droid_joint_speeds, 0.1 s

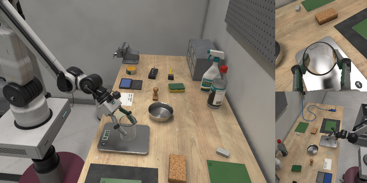R joints 10 6 145 -14 44 -161, 579 -142 958, 68 -30 -67, -40 -92 0, 67. Torso joints 243. Camera 666 -751 1558, -7 83 -56, 100 10 1

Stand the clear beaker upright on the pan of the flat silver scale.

[0.00, 0.00, 0.00, 0.00, 0.00, 0.00, 0.25, 0.000]
